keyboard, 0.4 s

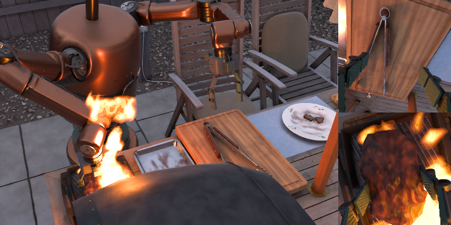R -274 1007 895, -11 97 24, 92 0 40, 87. L 206 848 1148, 12 96 -26, 91 0 41, 102. Camera 1064, -1 62 79, 100 2 0

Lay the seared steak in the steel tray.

R> d15 r52 w6 x4
